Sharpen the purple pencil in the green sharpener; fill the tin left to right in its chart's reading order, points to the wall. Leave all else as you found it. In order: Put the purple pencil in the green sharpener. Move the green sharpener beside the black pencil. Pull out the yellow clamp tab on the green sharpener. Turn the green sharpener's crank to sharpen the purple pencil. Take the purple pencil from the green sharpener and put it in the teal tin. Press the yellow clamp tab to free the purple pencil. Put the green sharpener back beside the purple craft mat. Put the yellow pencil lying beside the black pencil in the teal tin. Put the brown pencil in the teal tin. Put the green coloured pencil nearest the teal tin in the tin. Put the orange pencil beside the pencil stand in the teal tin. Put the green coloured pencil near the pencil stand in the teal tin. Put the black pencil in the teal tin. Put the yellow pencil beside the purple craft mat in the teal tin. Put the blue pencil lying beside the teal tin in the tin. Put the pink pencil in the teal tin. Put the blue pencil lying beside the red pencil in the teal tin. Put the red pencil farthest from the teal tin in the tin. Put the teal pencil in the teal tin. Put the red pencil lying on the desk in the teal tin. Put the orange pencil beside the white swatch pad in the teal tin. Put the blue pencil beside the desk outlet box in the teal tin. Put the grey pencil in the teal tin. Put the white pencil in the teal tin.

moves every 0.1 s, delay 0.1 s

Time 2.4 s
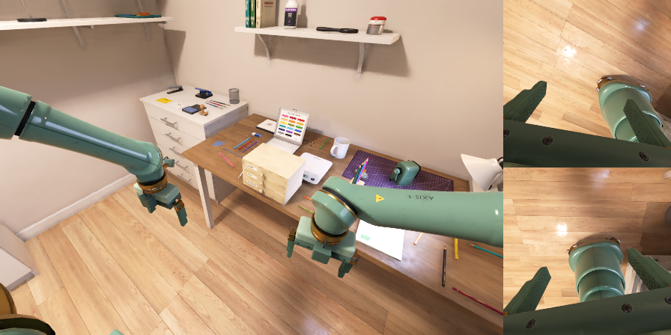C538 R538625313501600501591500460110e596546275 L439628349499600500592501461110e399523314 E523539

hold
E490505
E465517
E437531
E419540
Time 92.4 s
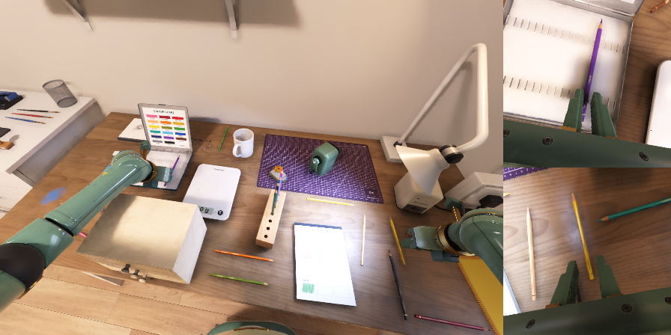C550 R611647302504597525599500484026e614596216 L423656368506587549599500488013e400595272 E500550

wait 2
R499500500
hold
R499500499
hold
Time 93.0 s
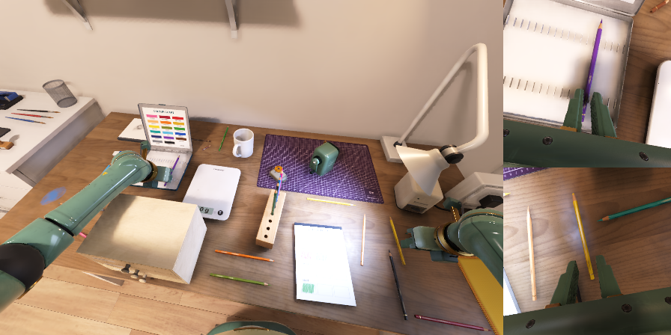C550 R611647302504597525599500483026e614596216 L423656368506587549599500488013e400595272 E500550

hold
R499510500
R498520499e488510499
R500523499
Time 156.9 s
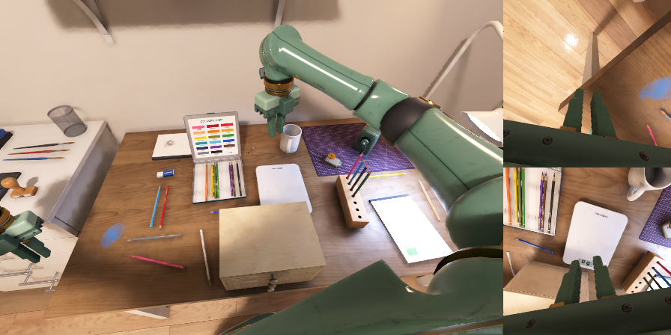C550 R521600365504600495581499559018e574562328 L364644294514597480581500559013e378568239 E478550

R566499502497483498500e545492485
R565499503498483497500
R564500503498483497500
R564501503498483497500
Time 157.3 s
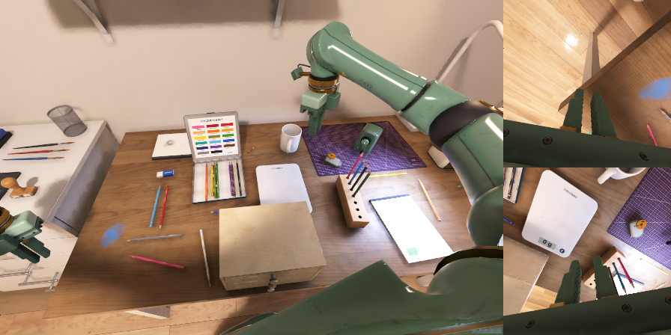C550 R549600366508599494563499578018e593560322 L364644294514597480581500559013e378568239 E478550

R563501504498483497500
R562500503498483497500e524501481
R562500503499484497500
R563501503499484497500
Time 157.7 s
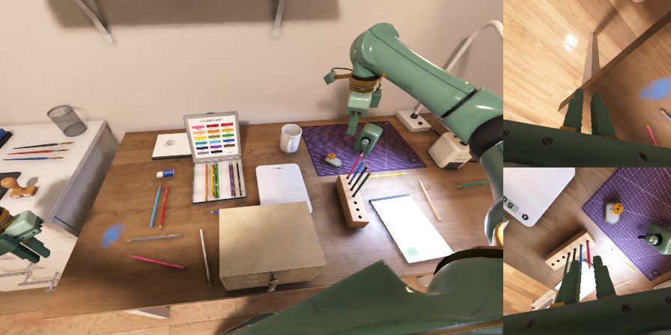C550 R577600368513599494541500591018e606559313 L364644294514597480581500559013e378568239 E478550

R563504503499484497500
R563510503500485497500
R559520502500486497500
R552533501500486497500e508513484
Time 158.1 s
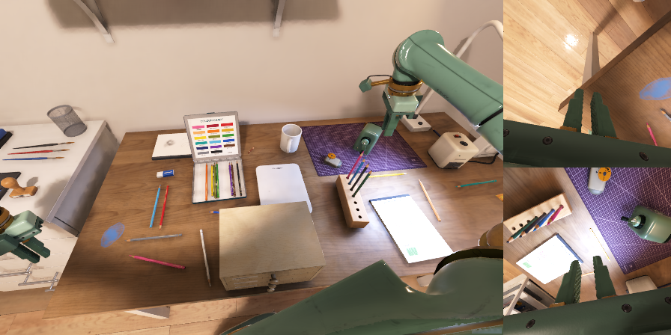C550 R605604369518598497519500598018e615559305 L364644294514597480581500559013e378568239 E478550

R540544501501487498500e503521487
R527553501501488498500
R514558500501490498500
R505559499501491498500
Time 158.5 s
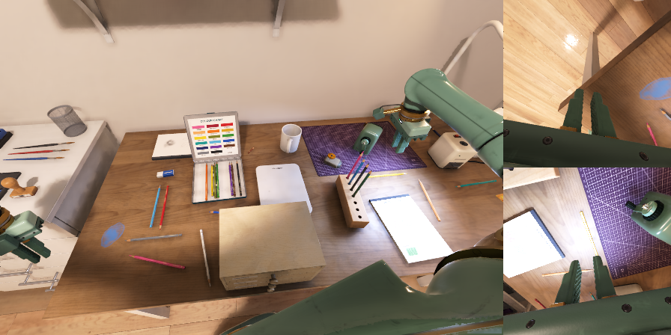C550 R621624370521598500500500600018e617566299 L364644294514597480581500559013e378568239 E478550

R500554499501493498500
R499545499501496499500
R499531500
R498514500
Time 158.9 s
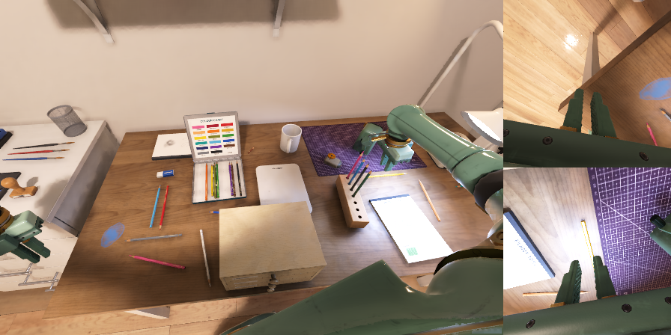C550 R622645369522597502491500600018e612576298 L364644294514597480581500559013e378568239 E478550

hold
hold
hold
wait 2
R499500500
